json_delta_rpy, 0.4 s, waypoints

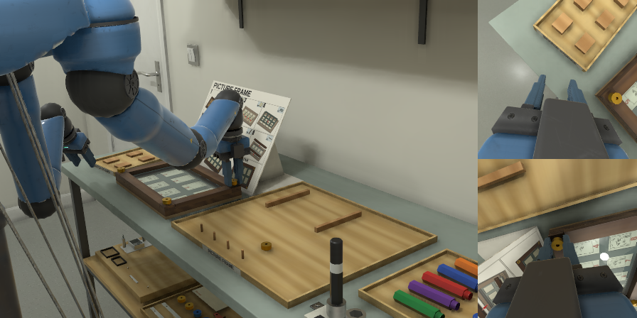R 611 100 906, 0 0 -100, -98 22 0, 23. L 393 576 915, 49 29 -82, 51 -86 0, 46. Base. Camera -360 -1065 1470, 62 72 -31, 75 -66 -5

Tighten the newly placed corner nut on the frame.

{"right": {"position": {"x": -1.1, "y": 0.2, "z": -0.3}, "rotation": {"roll": 0.0, "pitch": 0.0, "yaw": -19.8}, "grip": 0.01}, "left": {"position": {"x": -0.2, "y": 0.0, "z": 0.1}}, "base": {"forward": 0.0, "left": 0.1, "turn_left": 0.0}}
